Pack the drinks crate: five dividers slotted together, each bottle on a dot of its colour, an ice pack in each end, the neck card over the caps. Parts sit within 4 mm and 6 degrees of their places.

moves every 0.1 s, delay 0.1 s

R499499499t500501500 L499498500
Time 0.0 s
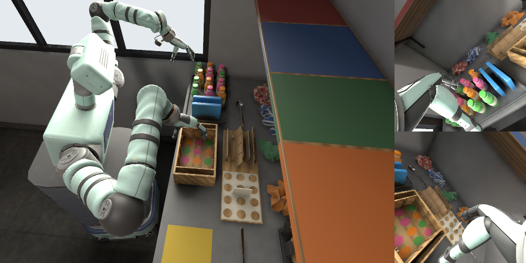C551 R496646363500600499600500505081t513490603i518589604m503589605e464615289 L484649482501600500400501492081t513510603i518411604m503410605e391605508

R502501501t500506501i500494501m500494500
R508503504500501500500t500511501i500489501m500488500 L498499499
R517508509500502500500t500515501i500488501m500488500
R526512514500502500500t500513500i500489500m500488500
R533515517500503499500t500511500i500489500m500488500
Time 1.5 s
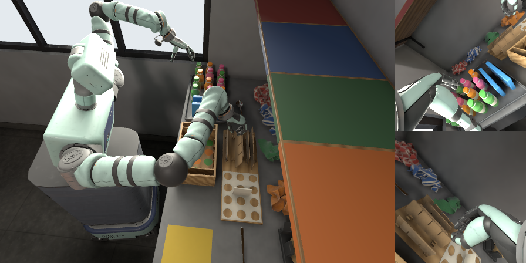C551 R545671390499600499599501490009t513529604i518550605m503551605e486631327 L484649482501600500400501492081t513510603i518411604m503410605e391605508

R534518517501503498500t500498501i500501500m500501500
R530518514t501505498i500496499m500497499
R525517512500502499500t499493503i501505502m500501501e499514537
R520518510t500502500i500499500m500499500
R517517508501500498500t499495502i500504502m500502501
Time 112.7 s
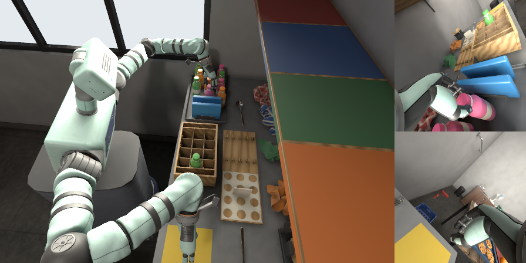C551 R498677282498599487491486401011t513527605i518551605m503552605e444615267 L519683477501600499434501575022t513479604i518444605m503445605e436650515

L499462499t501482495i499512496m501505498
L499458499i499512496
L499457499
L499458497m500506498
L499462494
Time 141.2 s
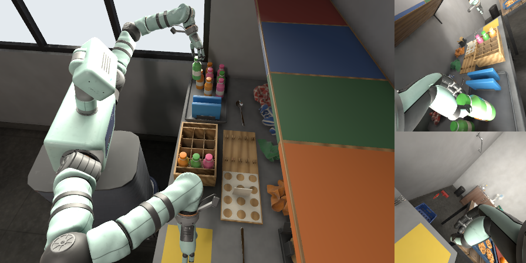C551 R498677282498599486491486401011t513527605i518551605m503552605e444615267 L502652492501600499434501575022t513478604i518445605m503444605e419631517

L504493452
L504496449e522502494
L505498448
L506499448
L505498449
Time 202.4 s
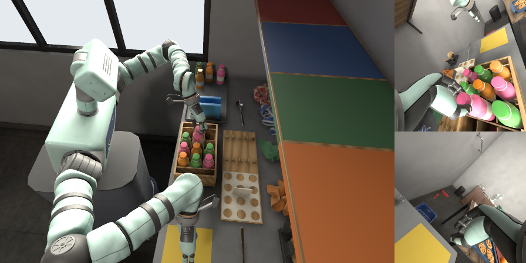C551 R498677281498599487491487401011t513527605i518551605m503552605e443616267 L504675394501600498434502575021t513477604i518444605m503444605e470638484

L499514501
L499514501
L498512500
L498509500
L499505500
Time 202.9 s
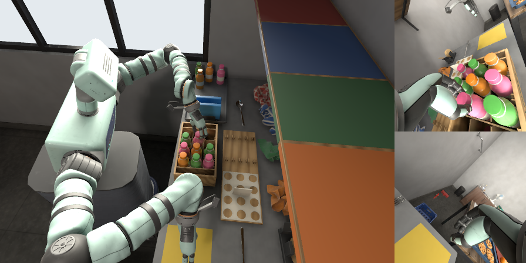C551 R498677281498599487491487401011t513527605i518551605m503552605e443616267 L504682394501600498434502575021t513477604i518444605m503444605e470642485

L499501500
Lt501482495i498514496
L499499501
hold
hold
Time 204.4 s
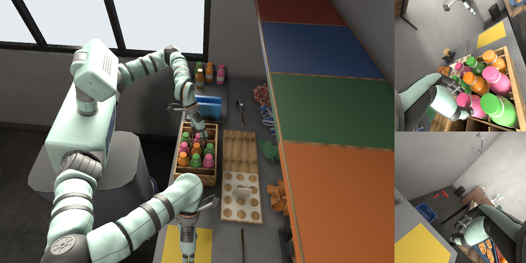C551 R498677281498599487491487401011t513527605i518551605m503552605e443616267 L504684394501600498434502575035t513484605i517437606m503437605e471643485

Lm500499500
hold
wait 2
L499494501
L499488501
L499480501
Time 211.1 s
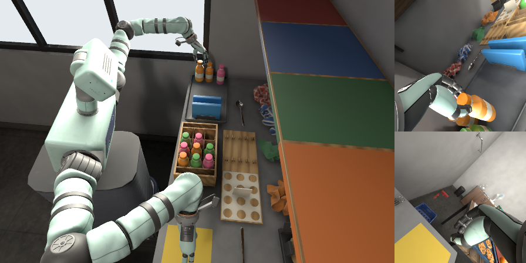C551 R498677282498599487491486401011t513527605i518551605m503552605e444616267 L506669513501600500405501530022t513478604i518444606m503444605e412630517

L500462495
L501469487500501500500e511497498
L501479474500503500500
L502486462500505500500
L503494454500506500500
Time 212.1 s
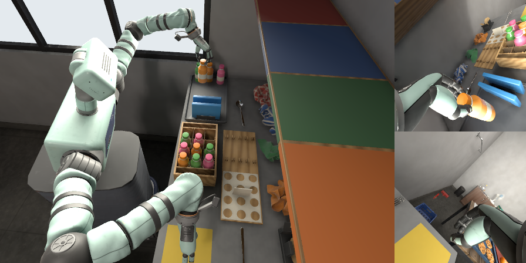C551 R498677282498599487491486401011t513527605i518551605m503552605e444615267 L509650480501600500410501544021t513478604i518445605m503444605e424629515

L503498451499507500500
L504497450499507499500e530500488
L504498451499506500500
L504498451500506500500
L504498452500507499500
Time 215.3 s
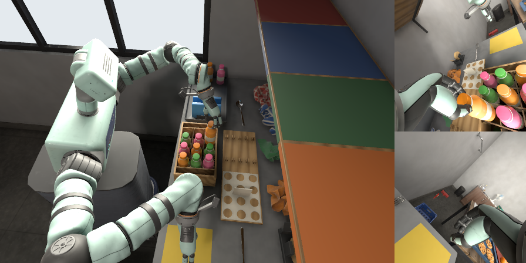C551 R498677281498599487491487401011t513527605i518551605m503552605e443616267 L517663393501600499433501575021t513478604i518445605m503444605e473634477

L499501502499500500500
L499502502
L500504501
L500507501
L499510501
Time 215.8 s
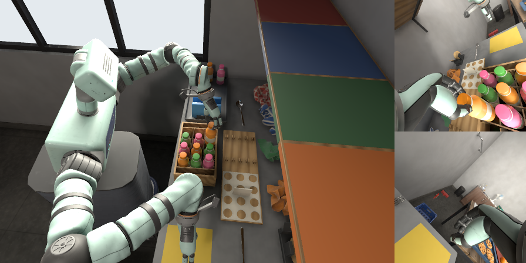C551 R498677281498599487491487401011t513527605i518551605m503552605e443616267 L517666394500600498433502574021t513478604i518445605m503444605e473636478

L499511501
L499512501
L499513502
L498514502
L498515501
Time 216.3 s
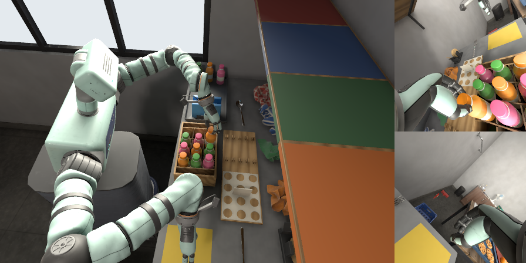C551 R498677281498599487491487401011t513527605i518551605m503552605e443616267 L517675394500600498433502574021t513478604i518445605m503444605e473641480

L498516500
L498515500
L499512501
L499509501
L499505501
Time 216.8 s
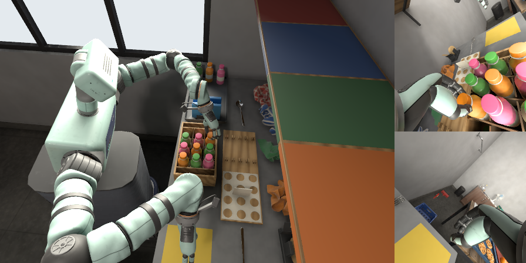C551 R498677281498599487491487401011t513527605i518551605m503552605e443616267 L517683394500600498433502575021t513478604i518445605m503444605e473645480

L499501501
hold
hold
L499499500t502486496i499512496m501503499
Lt501495499i499504499m500501500
Lt500501500i500499500m500499500
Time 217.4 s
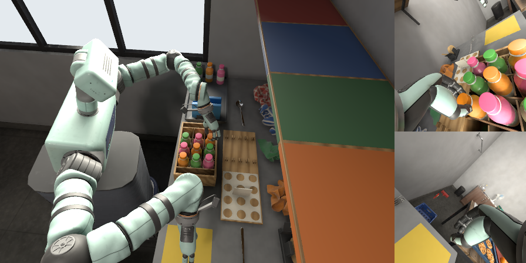C551 R498677281498599487491487401011t513527605i518551605m503552605e443616267 L517684394500600498433502575021t513478604i518445605m503444605e474647480

Lt500501500
Lt500501500i500498500m500498500
Lt500502500i500498500m500497500
Lt500505500i500493500m500494500
Lt500508500i500491500m500491500
Lm500493500
Lt500504500i499496500
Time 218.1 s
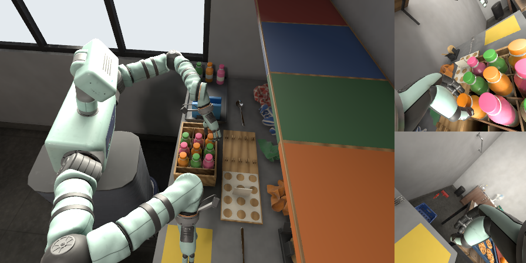C551 R498677281498599487491487401011t513527605i518551605m503552605e443616267 L517684394500600498433502575037t513486605i518436606m503436605e474647480

hold
hold
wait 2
L498494501
L498488501
L499480502
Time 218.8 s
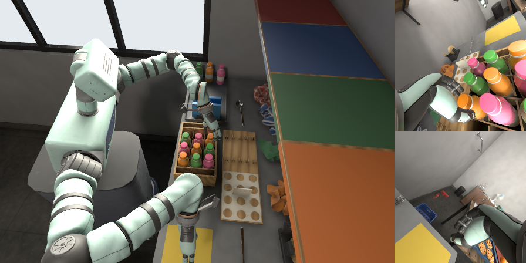C551 R498677281498599487491487401011t513527605i518551605m503552605e443616267 L517682394500600498433502575042t513488605i518433606m503434605e473645480

L500475505
L502477514500497500500
L503482524500494500500
L506489538500491500500
L508494549500489500500
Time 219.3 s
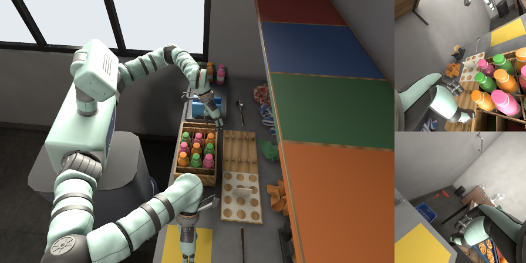C551 R498677281498599487491487401011t513527605i518551605m503552605e443616267 L519672402501600498429502570042t513488605i518433606m503434605e471640483

L508498553500488500500
L508499554500487500500
L507499554500487500500
L507500553501488500500
L508500553501488501500
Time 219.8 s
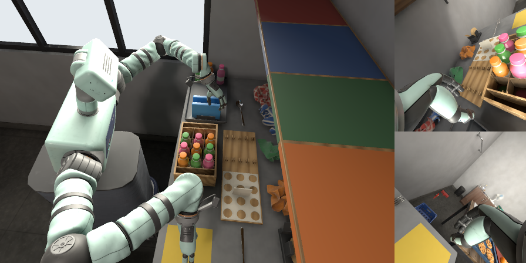C551 R498677281498599487491487401011t513527605i518551605m503552605e443616267 L523672431501600497414502551042t513488605i518433606m503434605e458639499

L509498553501487501500
L509498552501487500500
L508499552501487500500
L507499553501488500500
L508499554500488500500
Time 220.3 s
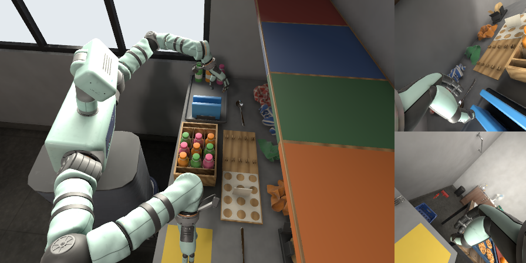C551 R498677281498599487491487401011t513527605i518551605m503552605e443616267 L528672461500600498404501529042t513488605i518433606m503434605e446639508

L508498553500487499500
L508497553501487499500
L507497554501487500500e495497502
L507498553501487500500
L506498553501488500500
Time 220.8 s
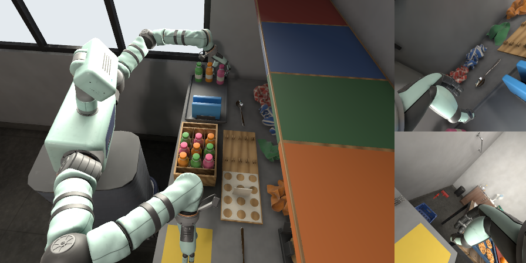C551 R498677281499599487491487401011t513527605i518551605m503552605e443615267 L533672491501600498400501505042t513488605i518433606m503434605e439638512

L506499552501488500500
L507499551501487500500
L507500548501488500500
L506505537501490499500
L504511526502493499500
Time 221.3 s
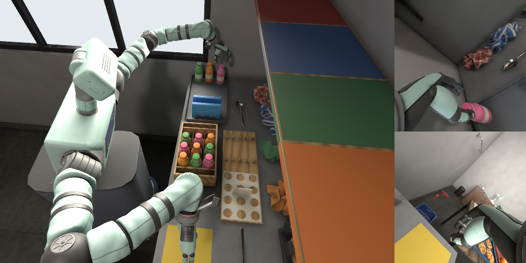C551 R498677282499599487491486401011t513527605i518551605m503552605e444615267 L537673521501600499402500480042t513488605i518433606m503434605e441640511

L502517514501496500500
L500521504
L500519500501500499500
L500515499501500499500
L499510499
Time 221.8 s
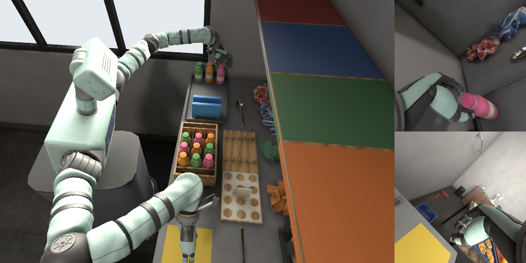C551 R498677282498599487491487401011t513527605i518551605m503552605e444615267 L538683525501600500403501477042t513488605i518433606m503434605e442643511

L499505499
hold
L499499499
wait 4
L499498498
hold
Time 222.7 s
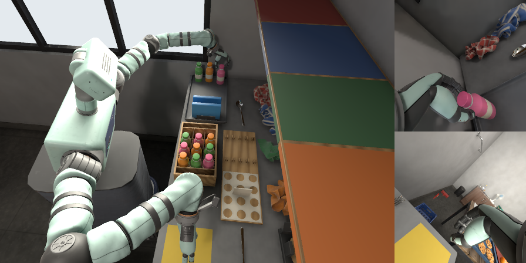C551 R498677282498599487491486401011t513527605i518551605m503552605e444615267 L538686525501600500403501477042t513488605i518433606m503434605e442645511

hold
hold
Lt500493500i500505500m500504501
hold
Li500506500m500505500
Lt500495500i500506500m500506500
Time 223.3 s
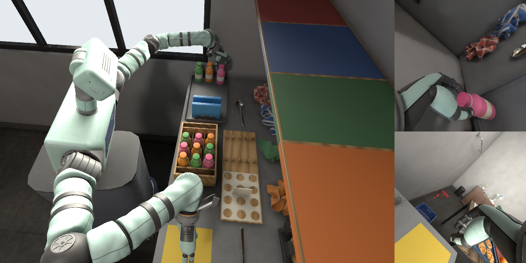C551 R498677282498599487491486401011t513527605i518551605m503552605e444615267 L538686525501600500403501477032t513482605i518438606m503437606e442645511

Lt500495500i500506500m500506500
Li500506500m500505500
Lt499498500i500502500m500506500
Lt499500500m500506500
Lm500503499
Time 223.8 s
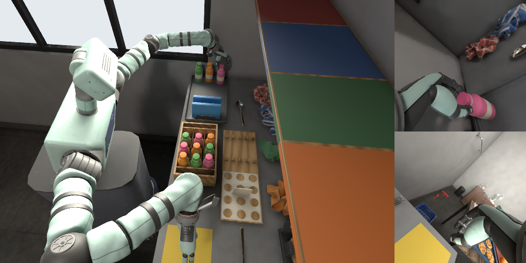C551 R498677282498599487491486401011t513527605i518551605m503552605e444615267 L538686525501600500403501477024t513480605i518442606m503444606e442645511

Lt500491498i500508498
Lt501484496i500511497m501502498
Lt501483495i500511497m501503498
Lm501504498
L498496499i499511497m500505498
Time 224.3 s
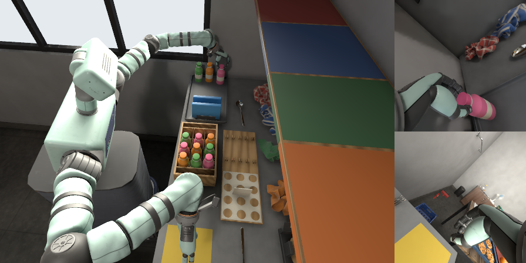C551 R498677282498599487491486401011t513527605i518551605m503552605e444615267 L538686525501600500403501477022t512479605i518444606m504444605e442645511

L498493499t502485496
L499486499t502484496
L499476499t503484496i499512497
L498466499
L498460499t503482495i499513496m501506498
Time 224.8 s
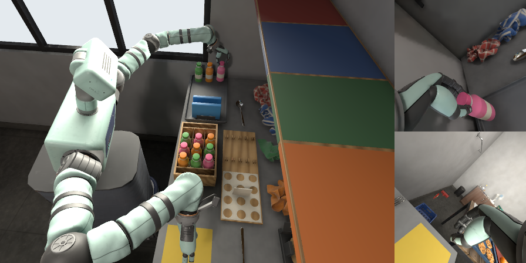C551 R498677282498599487491486401011t513527605i518551605m503552605e443615267 L538677525501600500403501477022t513478605i518444606m503445605e442642511

L499457499t502480494i499515495e510485492
L498457497
L495463489500503500500m500506498
L492473478500506500500
L488483467500509500500
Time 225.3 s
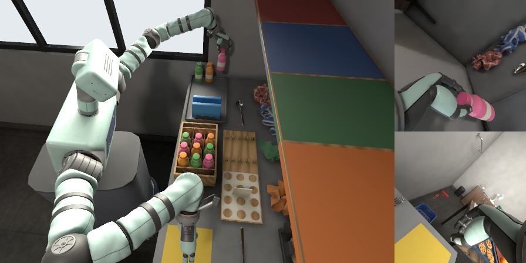C551 R498677282498599487491486401011t513527605i518551605m503552605e443616267 L537658521501600500402501480021t513478605i518444606m503445605e444635509

L486492457500512500500
L485497452500514500500
L485498451499515500500
L485498450499515501500
L486499450499514501500e500497499
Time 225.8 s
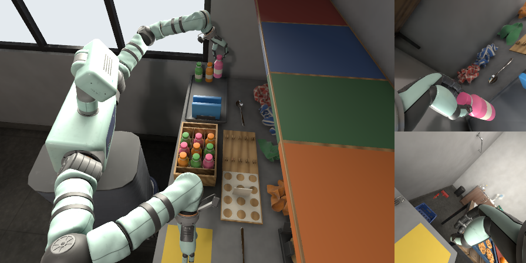C551 R498677282498599487491486401011t513527605i518551605m503552605e443616267 L530655497502600500400502504021t513478605i518444606m503445605e437633511

L486499450499514500500
L485500449499515500500
L485500449499515501500
L484499449499515501500
L484498448499515500500
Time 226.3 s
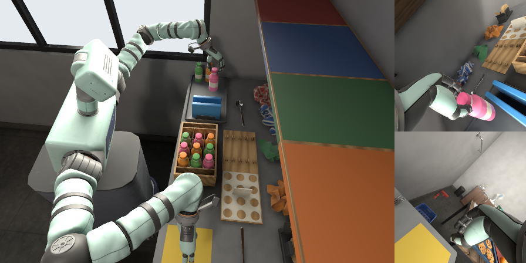C551 R498677282498599487491486401011t513527605i518551605m503552605e443616267 L522656470501600500405501531021t513478605i518444606m503445605e438632511

L484498448499515500500
L484498449499515501500
L484498449499515501500
L484498449499514500500
L485498450500514500500
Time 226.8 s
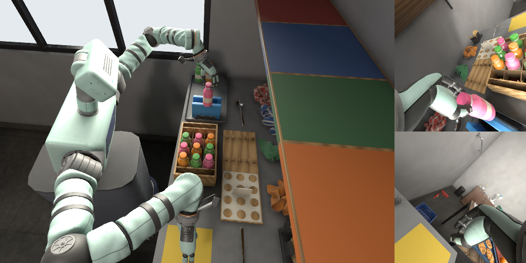C551 R498677281498599487491486401011t513527605i518551605m503552605e443616267 L514655441501600499417501556021t513478605i518444606m503445605e446632507

L485499451500514500500
L485499454499513500500
L487502460499511500500
L490506467499507500500
L492510474499504500500t503480493
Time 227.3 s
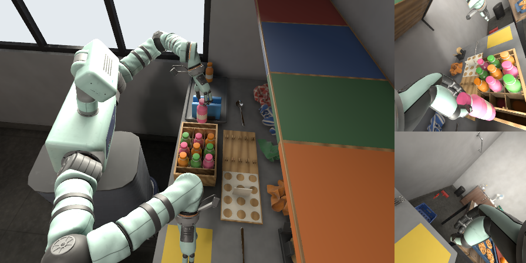C551 R498677281498599487491487401011t513527605i518551605m503552605e443616267 L508657416501600500432501574021t513478605i518444606m503445605e458632497

L493512480
L494511486e507502492
L496507491
L497502495
hold
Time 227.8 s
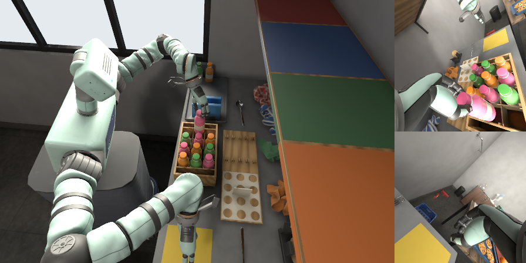C551 R498677281498599487491487401011t513527605i518551605m503552605e443615267 L505663407500600499434501575021t514478604i518444606m503445605e463633492

hold
hold
L498498501
hold
L499500501
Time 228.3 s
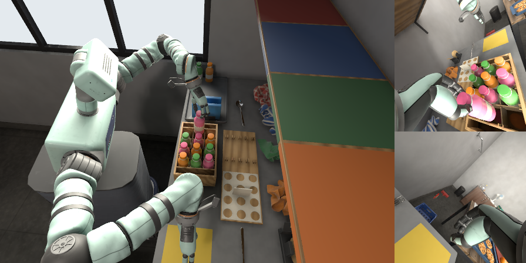C551 R498677281498599487491487401011t513527605i518551605m503552605e443615267 L505663407500600499434501575021t514478604i518444606m503445605e463634492

L499501501
L498501502499500500500
L498502503
L499503503499499500500
L499503502
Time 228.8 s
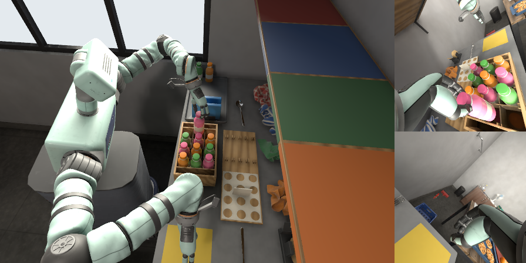C551 R498677281498599487491487401011t513527605i518551605m503552605e443615267 L505665408500600497434502575021t514478604i518444606m503445605e462635493

L499505501
L498507500499500500500
L498509500
L499510501
L499512501
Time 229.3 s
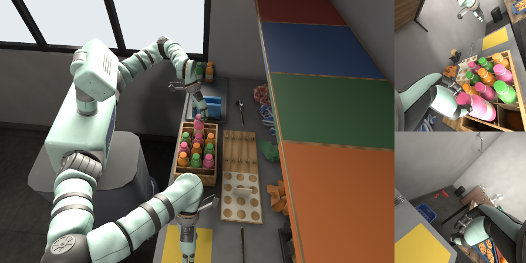C551 R498677281498599487491487401011t513527605i518551605m503552605e443615267 L505670408500600496433503575021t514478604i518444606m503445605e462638494

L499514501
L498515501
L498516500
L498516500
L499516500
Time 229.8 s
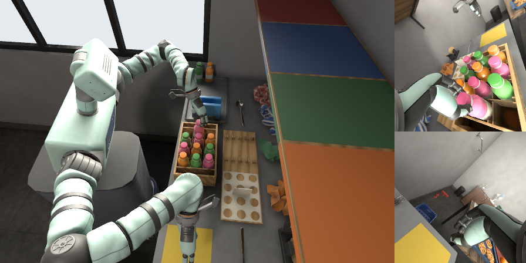C551 R498677281498599487491487401011t513527605i518551605m503552605e443615267 L505679408500600497433503575021t514478604i518444606m503445605e462643495

L499513501t501480494
L499510501
L499506500
L499502500
L499501501
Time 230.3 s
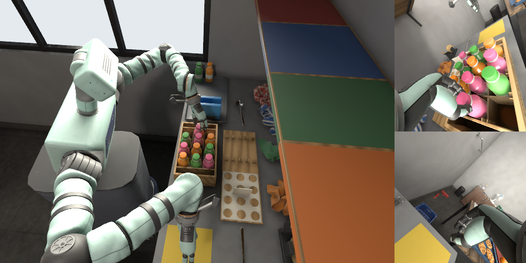C551 R498677281499599487491487401011t513527605i518551605m503552605e443615267 L505685408500600496433503575021t513478604i518444606m503445605e463647495

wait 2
Lt501490498i499507498m500503499
Lt500499500i500500501m500500501
Lt500501500i500499500m500499500
Lt500501500i500498500m500498500
Lt500502499i500498499m500498499
Lt500502500i500498500m500497500
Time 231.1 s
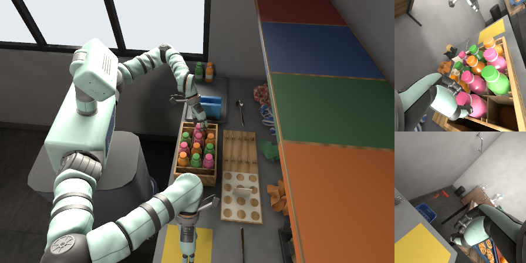C551 R498677281498599487491487401011t513527605i518551605m503552605e444615267 L505686408500600496433503575025t513480605i518442606m503444605e463647496

Lt500508500i500491500m500491500
Lm500491500
Li500494499
hold
Lt499501500
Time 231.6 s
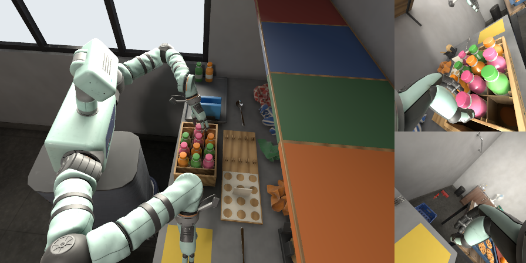C551 R498677281498599487491487401011t513527605i518551605m503552605e443615267 L505686408500600496433503575042t513488604i518434605m503434605e463647496

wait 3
Lt500499500
hold
L499499501
hold
L499499501
hold
hold
L499494501
L499488501
L499481501
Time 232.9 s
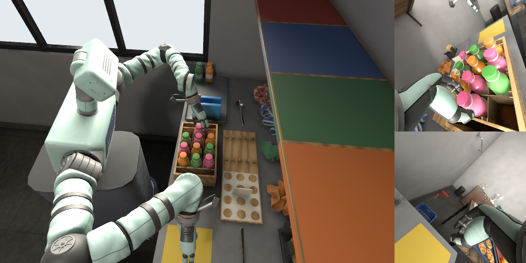C551 R498677281498599487491487401011t513527605i518551605m503552605e443615267 L505684408500600496433503575042t513488604i518433605m503434605e462647496

L499476503
L501477511501498500500
L502481521501495500500
L504488533501491500500
L506494542501489499500
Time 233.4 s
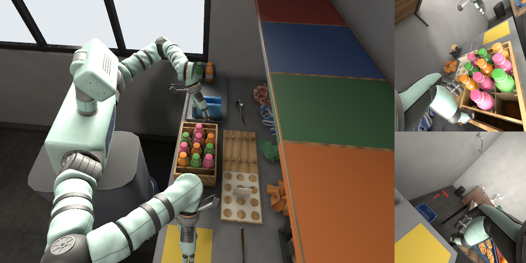C551 R498677281498599487491487401011t513527605i518551605m503552605e443615267 L506674415501600498429502571042t513488604i518433605m503434605e459640498

L506497548502488499500
L506498551502487500500
L506498550502487500500
L505497550503487500500
L505497550503487500500
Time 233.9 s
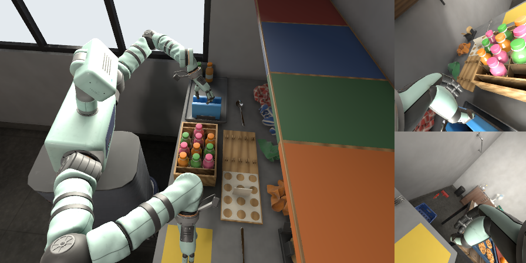C551 R498677281498599487491487401011t513527605i518551605m503552605e443615267 L510673442501600501415501552042t513488604i518433605m503434605e443637509

L506497550502487499500
L506498550502488499500
L505498550503488500500
L506498549503487500500
L506497549502487499500
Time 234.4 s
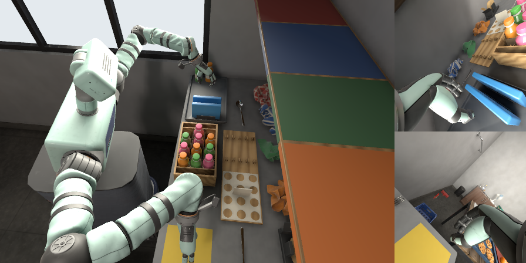C551 R498677281498599487491487401011t513527605i518551605m503552605e443615267 L513672473501600505404500527042t513488604i518433605m503434605e428634515

L507497549502487499500
L507497549503487500500
L506498549503487500500
L505498549503487499500
L504498550502487499500
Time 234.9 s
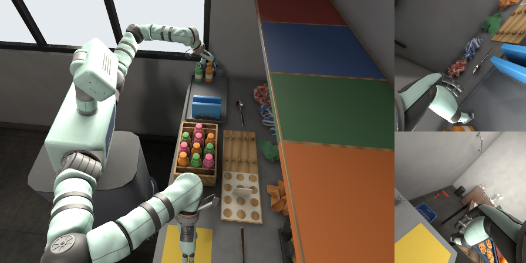C551 R498677281498599487491487401011t513527605i518551605m503552605e444615267 L517672499500600508400499505042t513488604i518433605m503434605e423634516

L504499551502487499500
L505502549503488499500
L506504544503489500500e509503498
L505509534502491500500
L504513522502494499500
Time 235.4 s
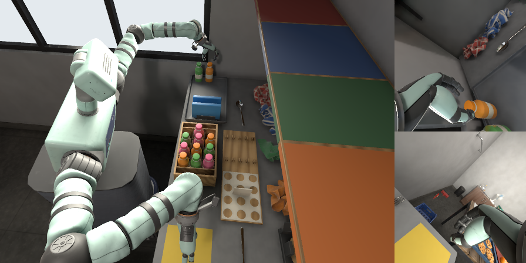C551 R498677282498599487491486401011t513527605i518551605m503552605e443616267 L520674525498599511402500482042t513488604i518433605m503434605e424634516

L502516510
L500519502
L500517500
L500513499
L500508499
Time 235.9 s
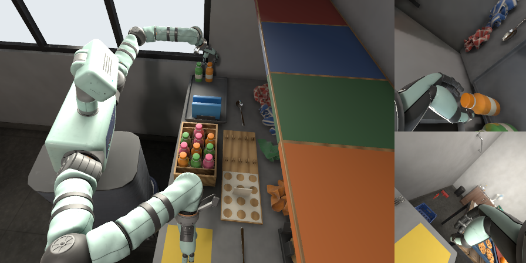C551 R498677282499599487491486401011t513527605i518551605m503552605e443616267 L521684530498599513402501479042t513488604i518433605m503434605e425637517

L499504499
L499501499
hold
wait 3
L499497499
L499497498
